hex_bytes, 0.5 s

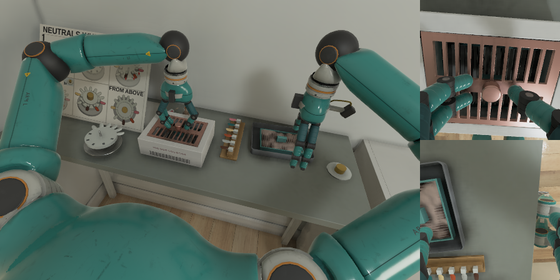R 247 384 433, 0 100 0, -25 0 -97, 126, tips 0 -75 146, 12 74 146, -12 74 146. L -74 440 561, 0 100 0, 97 0 -23, 39, tips 0 29 146, 12 -27 147, -12 -28 147. Base. Camera 1326, 4 67 74, 100 -6 0

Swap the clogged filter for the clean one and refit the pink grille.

80084E7E48008008000008008008008008008008008008007FE7FC7478008008000108009F07FB8006418098006127FC800800800
